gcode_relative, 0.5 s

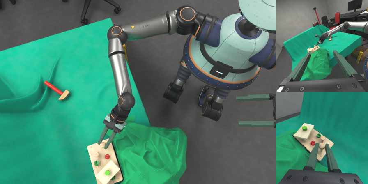R 652 -332 167, 79 -12 -60, -14 -99 2, 23. L 365 68 419, 36 -87 -34, -93 -29 -24, 80. Camera 646 -168 1137, -26 -13 -96, -43 90 0

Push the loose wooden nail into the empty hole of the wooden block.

T1 G91 G1 X0.0 Y0.0 Z0.1 A0.2 B0.4 C0.0 S37.8
